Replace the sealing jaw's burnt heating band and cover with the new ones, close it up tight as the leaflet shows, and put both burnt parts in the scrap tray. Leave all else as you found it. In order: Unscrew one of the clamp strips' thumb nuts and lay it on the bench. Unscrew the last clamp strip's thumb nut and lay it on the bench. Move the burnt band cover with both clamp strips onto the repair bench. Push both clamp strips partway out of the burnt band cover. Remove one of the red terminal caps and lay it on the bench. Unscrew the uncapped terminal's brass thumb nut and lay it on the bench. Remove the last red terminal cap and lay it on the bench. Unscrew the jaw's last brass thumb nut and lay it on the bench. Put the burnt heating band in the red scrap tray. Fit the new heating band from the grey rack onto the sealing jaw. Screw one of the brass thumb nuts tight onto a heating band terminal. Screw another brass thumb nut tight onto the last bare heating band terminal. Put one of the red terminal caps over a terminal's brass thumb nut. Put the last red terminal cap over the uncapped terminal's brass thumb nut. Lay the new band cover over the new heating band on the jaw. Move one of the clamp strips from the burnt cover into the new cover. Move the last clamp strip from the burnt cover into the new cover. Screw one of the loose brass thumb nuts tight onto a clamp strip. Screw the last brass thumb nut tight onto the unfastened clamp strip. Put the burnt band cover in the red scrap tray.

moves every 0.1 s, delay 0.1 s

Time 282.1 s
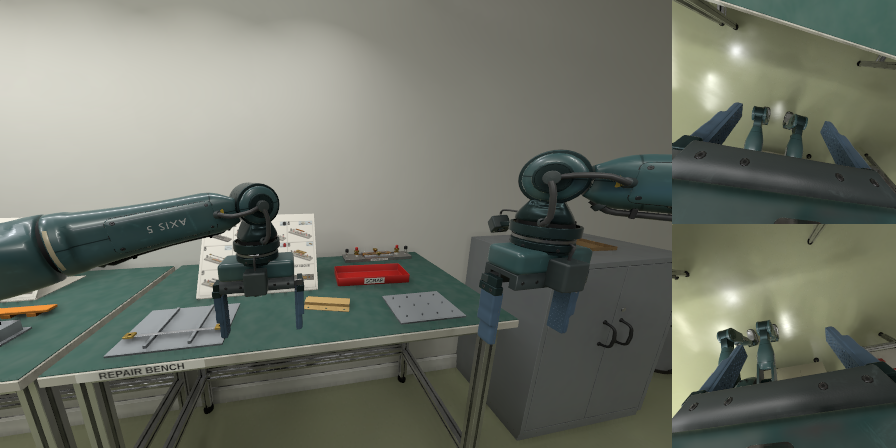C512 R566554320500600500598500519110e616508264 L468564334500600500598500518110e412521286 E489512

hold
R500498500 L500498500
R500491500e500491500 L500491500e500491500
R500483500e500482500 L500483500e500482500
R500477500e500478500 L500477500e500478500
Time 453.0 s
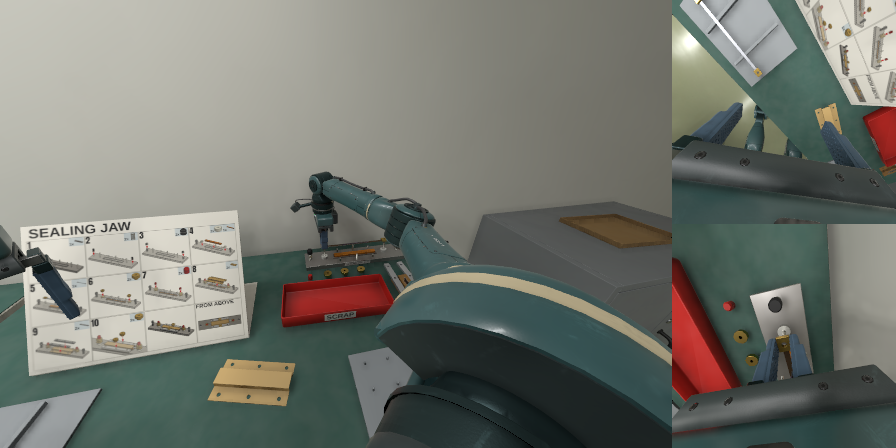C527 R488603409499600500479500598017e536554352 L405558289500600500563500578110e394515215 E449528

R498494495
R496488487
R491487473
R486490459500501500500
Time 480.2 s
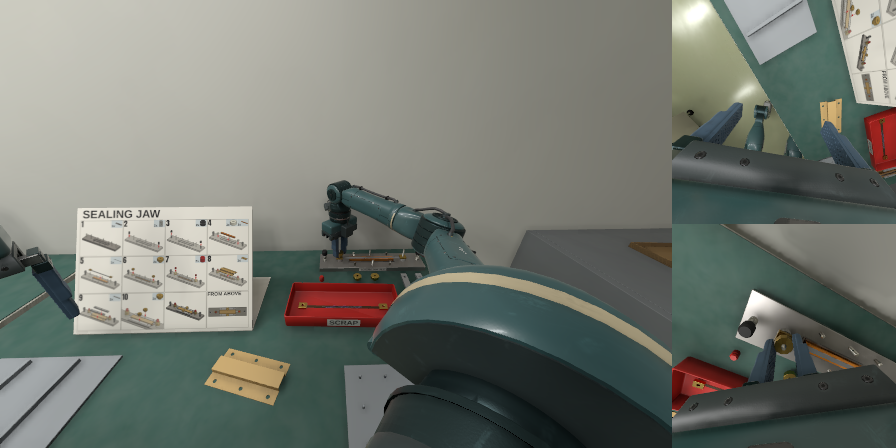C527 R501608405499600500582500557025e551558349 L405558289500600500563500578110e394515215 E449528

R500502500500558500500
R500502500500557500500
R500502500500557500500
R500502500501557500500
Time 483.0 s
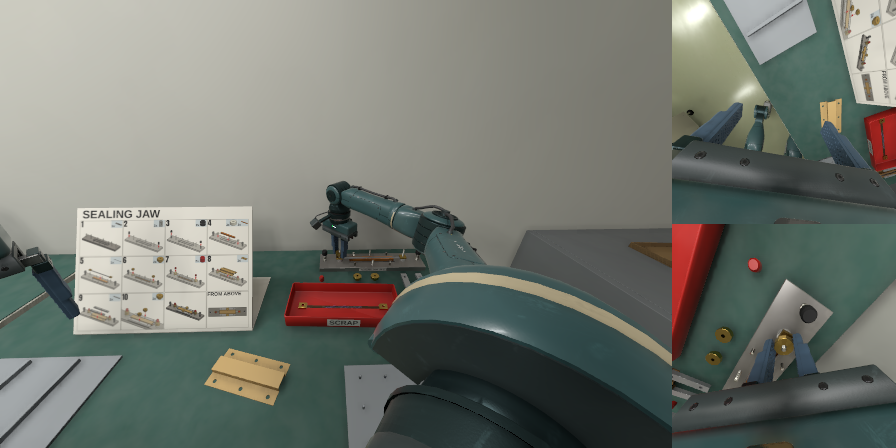C527 R501609405501600500427500568026e551557349 L405558289500600500563500578110e394515215 E449528

R500500500500557500500e500499500
R500500500501557500500
R500500500501557500500
R500500500501557500500
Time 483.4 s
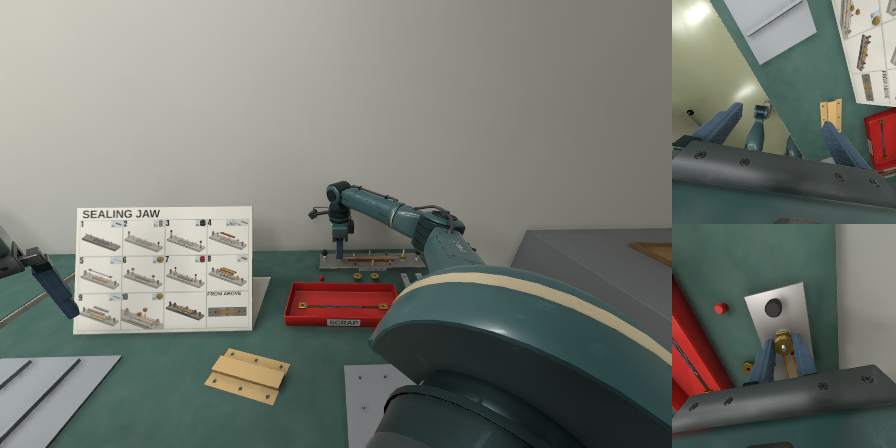C527 R501609405500600500508500600025e551557349 L405558289500600500563500578110e394515215 E449528

R500500500501557500500
R500500500501557499500
R500500500501557499500
R500500500501558500500e500499501
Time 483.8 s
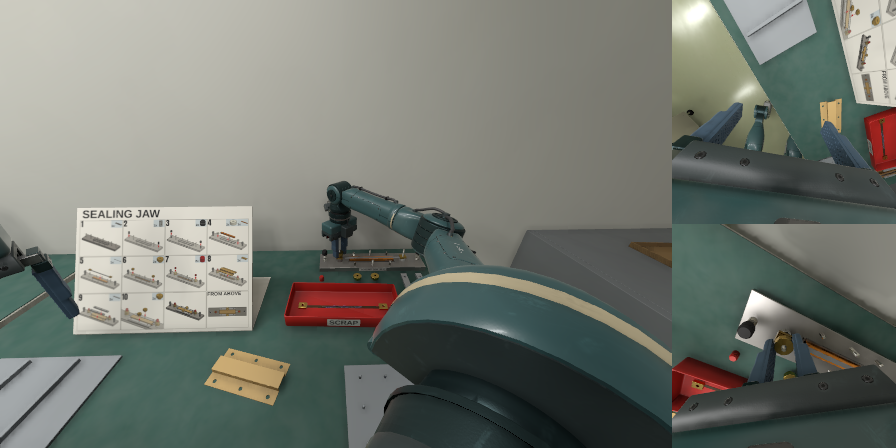C527 R501609405500600500582500557025e550558349 L405558289500600500563500578110e394515215 E449528

R500500500501557500500
R500500500501557500500
R500500500501557499500
R500500500500557499500
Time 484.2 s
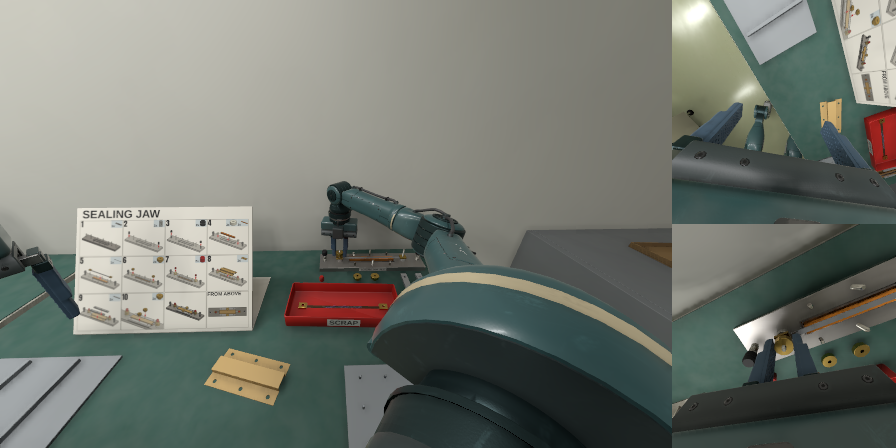C527 R501609405499600500596501473025e551559349 L405558289500600500563500578110e394515215 E449528

R500500500500557500500
R500500500501557500500e500499501
R500500500501553500500
R500500500500533500500
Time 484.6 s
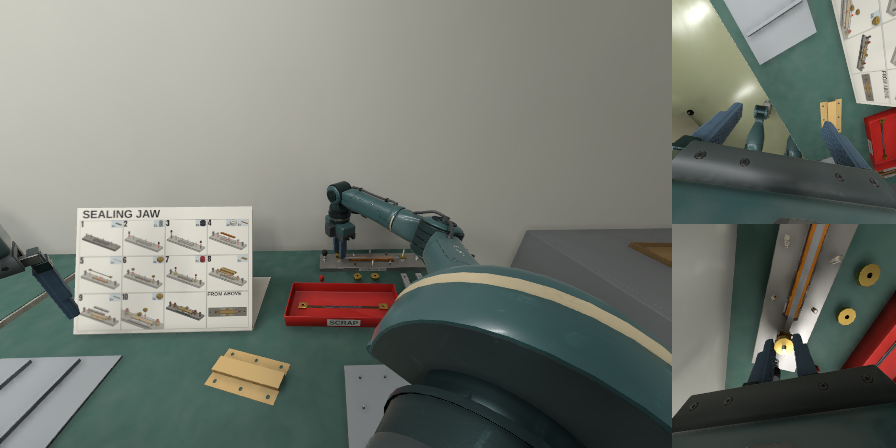C527 R501609405500600500541500409025e550559349 L405558289500600500563500578110e394515215 E449528

R500500500500511500500
hold
hold
R500500500500476500510
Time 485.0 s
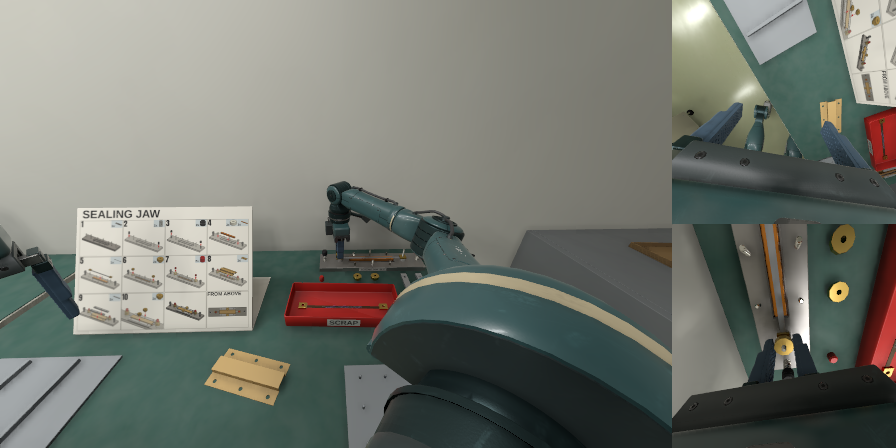C527 R501609405500600500513500401025e550559349 L405558289500600500563500578110e394515215 E449528

R500500500500451500507
R500500500500443500500
R500500500499443500500
R500500500499443500500
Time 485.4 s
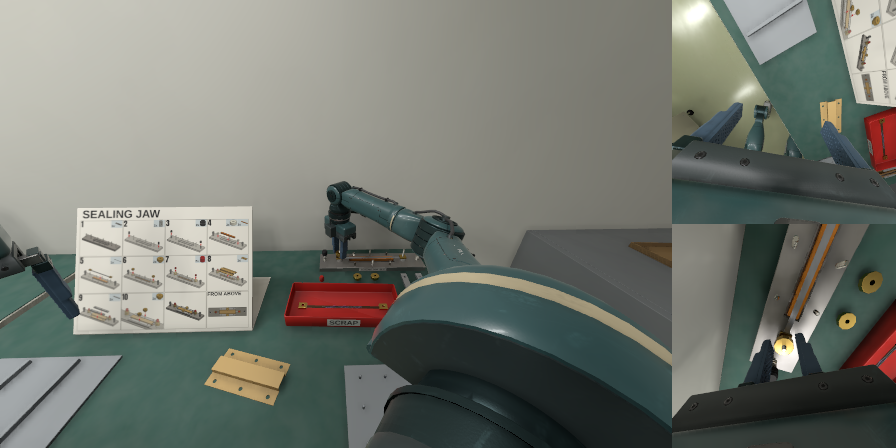C527 R501609405500600500566501425032e551559349 L405558289500600500563500578110e394515215 E449528

R500500500499443500500e501496500
R500500500500443500500
R500500500500443500500
R500501500499443500500
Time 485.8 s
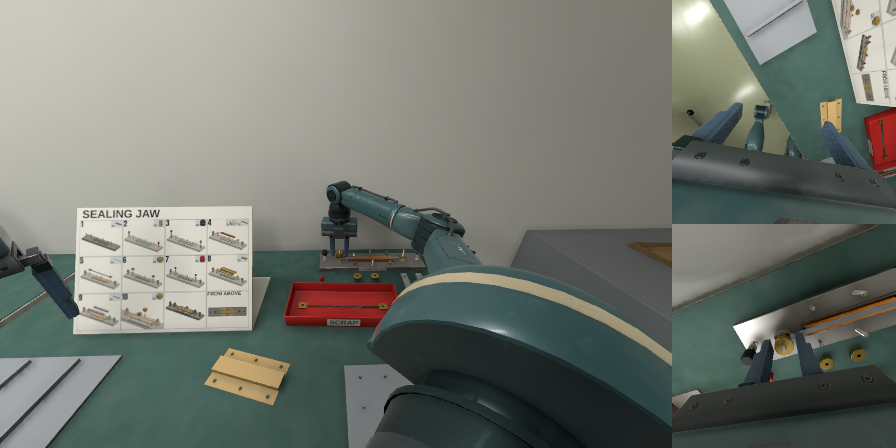C527 R501609405500600500600500502032e551558349 L405558289500600500563500578110e394515215 E449528

R500500500499443500500
R500500500499443500500
R500500500499443500500
R500500500500443500500e501496501
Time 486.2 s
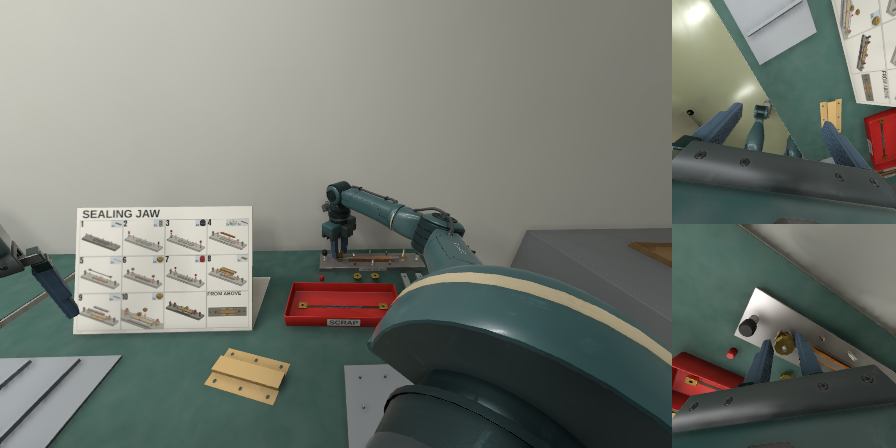C527 R501609405500600500562500578032e550558349 L405558289500600500563500578110e394515215 E449528

R500500500500443501500
R501499501499443500500
R500500500499443500500
R499500500499444500500
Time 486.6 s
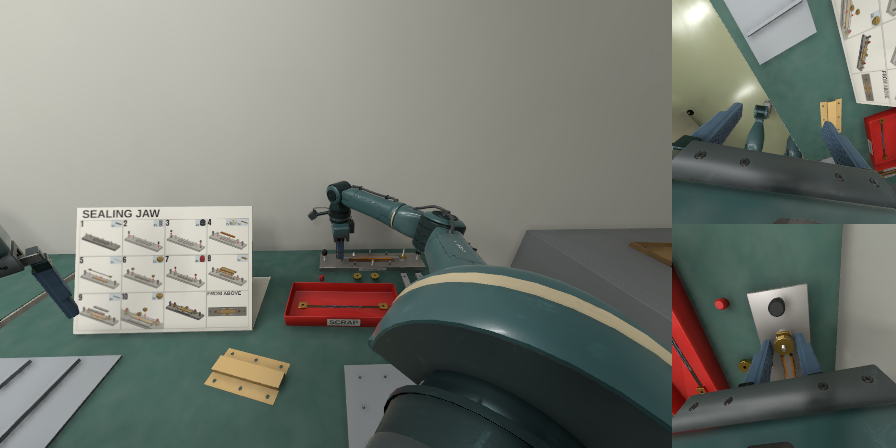C527 R501609405500600500479500598032e551557349 L405558289500600500563500578110e394515215 E449528

R500500500500452500487
R500500500500491500500
R501500500500534500500
R500500500501554500500e501498500
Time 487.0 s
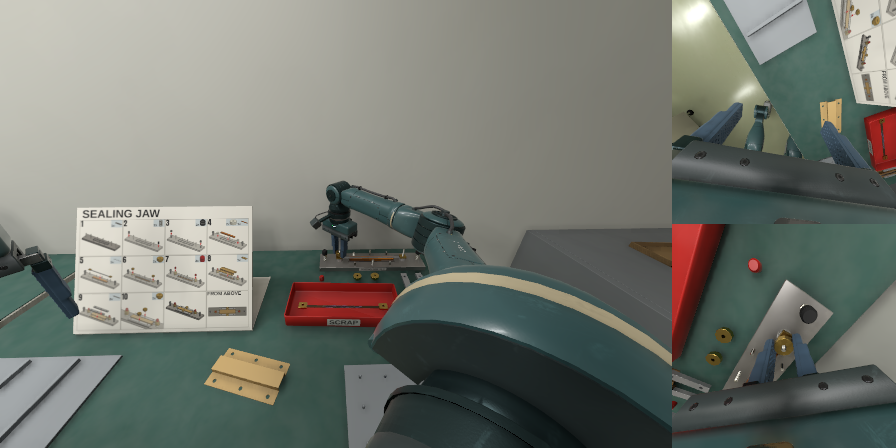C527 R501609405500600500431500572024e550557349 L405558289500600500563500578110e394515215 E449528

R500500500501558500500
R500500500501557500495
R500500500500557500500
R500500500501557500500
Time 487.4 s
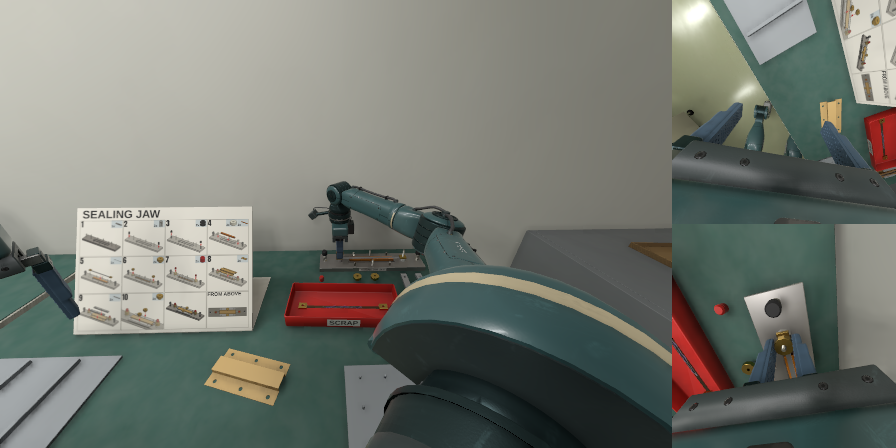C527 R501609405500600500509500600024e551557349 L405558289500600500563500578110e394515215 E449528

R500500500501557499500
R500500500500557500500
R500500500501557500500e501500500
R500500500501557499500
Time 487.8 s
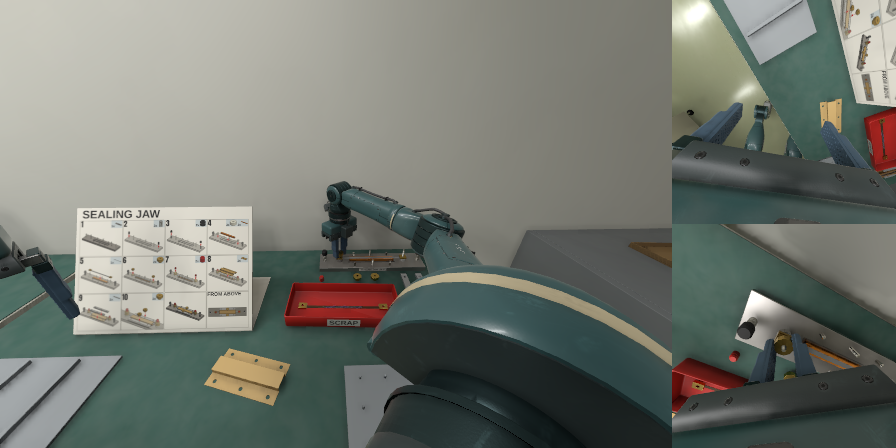C527 R501609405499600500582501557023e551558349 L405558289500600500563500578110e394515215 E449528

R500500500501557499500
R500500500501557500500
R500500500501557500500e500499501
R500501500500557499500
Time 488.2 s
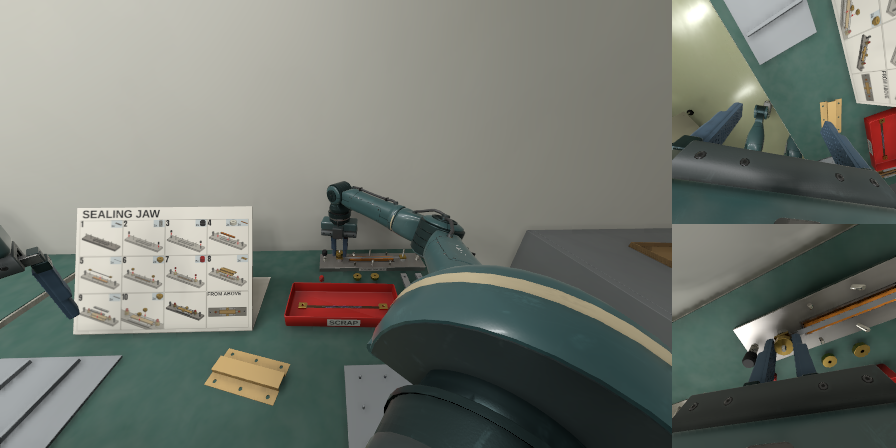C527 R501609405499600500596501473023e551559349 L405558289500600500563500578110e394515215 E449528

R500501500501557499500
R500501500501557499500
R500501500500549500510
R500501500500509500509
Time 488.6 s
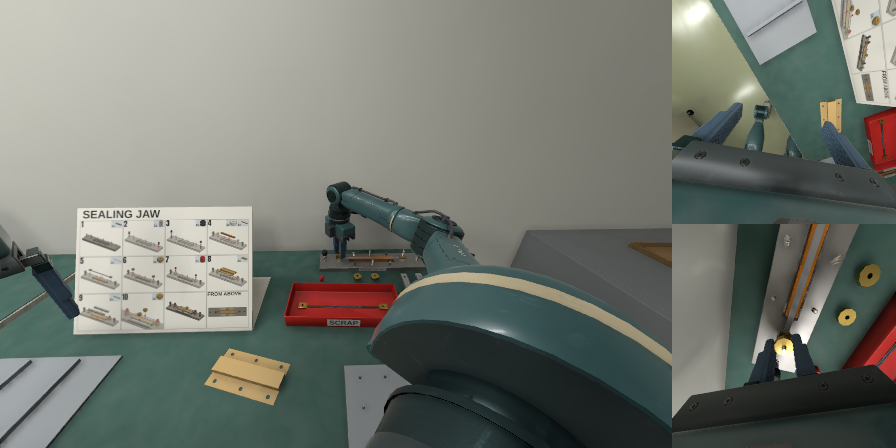C527 R501609405500600500541500409023e550559349 L405558289500600500563500578110e394515215 E449528

R500500500500466500500
R499499500500446500500e501495501
R500499500500443500500
R500500500499443500500
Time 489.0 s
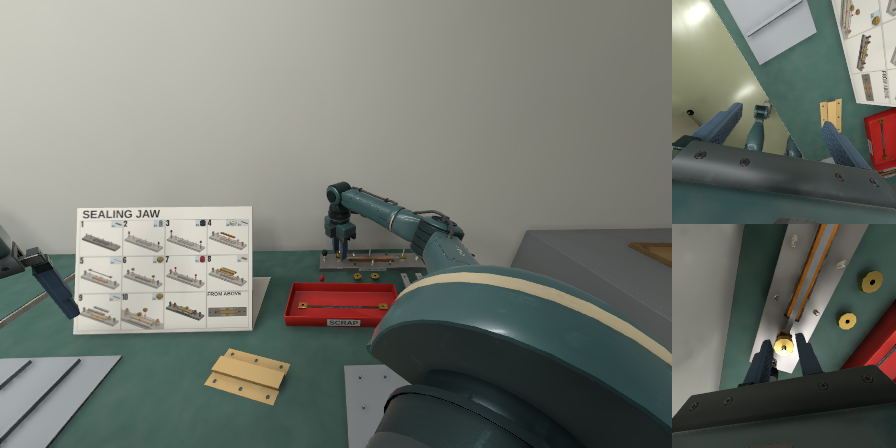C527 R501609405500600500565500424032e550559349 L405558289500600500563500578110e394515215 E449528

R500500500499443500500
R500500500499443501500
R500500500499443501500
R500500501500443500500
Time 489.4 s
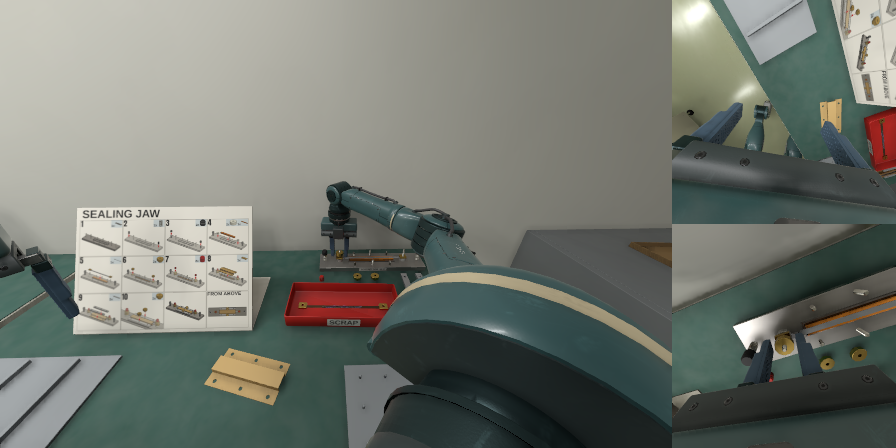C527 R501609405500600500600500502032e551558349 L405558289500600500563500578110e394515215 E449528

R500500500500443500500
R500500500499443500500e501495500
R500500500499443500500
R501500500500443500500
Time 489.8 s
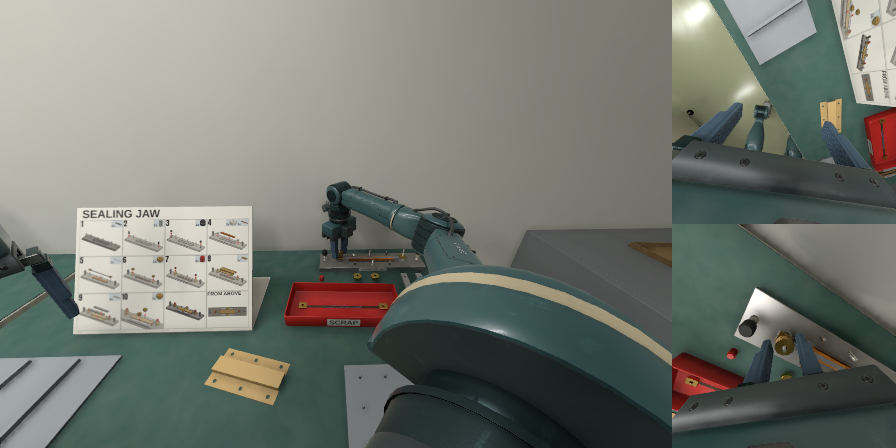C527 R501609405500600500562500578032e551557349 L405558289500600500563500578110e394515215 E449528

R501500500500443500500
R500500500499443500500
R499500500499443500500
R500500500500443500500
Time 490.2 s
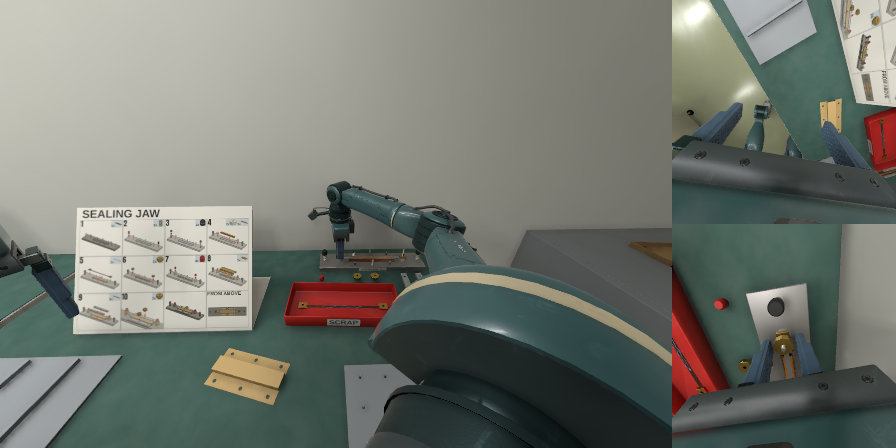C527 R501609405500600500480500598032e551557349 L405558289500600500563500578110e394515215 E449528

R500500500500451500486
R500500500500492500500
R500500500500535500500
R500500500501553500500e501498500
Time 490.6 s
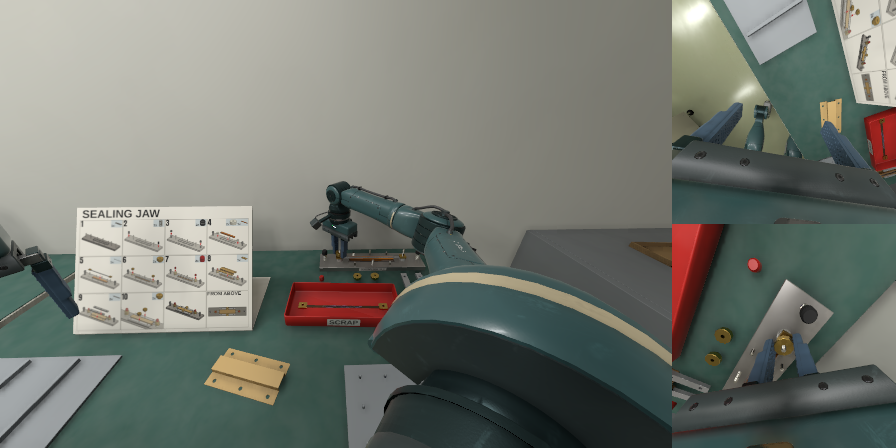C527 R501609405500600500431500573025e551557349 L405558289500600500563500578110e394515215 E449528

R500500500501557500500
R500500500501558500500
R500500500500557500500
R500500500501557500500
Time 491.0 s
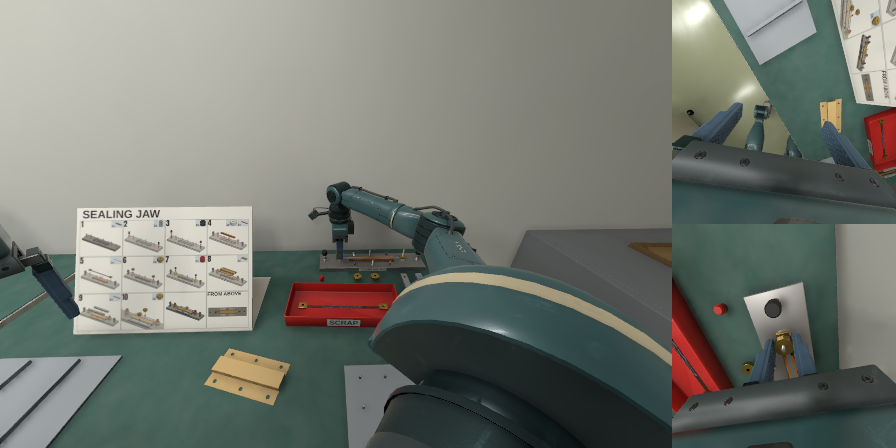C527 R501609405500600500509500600025e551557349 L405558289500600500563500578110e394515215 E449528

R500500500501557500500
R500500500500557500500
R500500500500557500500e500500500
R500500500501557499500
